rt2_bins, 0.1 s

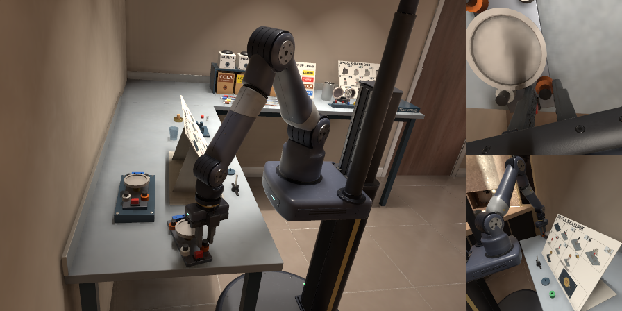R 416 233 42, 0 0 -100, -94 -35 0, 25. Base. Camera 554 989 676, -22 -88 -43, -98 19 11

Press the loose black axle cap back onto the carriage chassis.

0 128 128 128 128 128 128 207 128 128 128
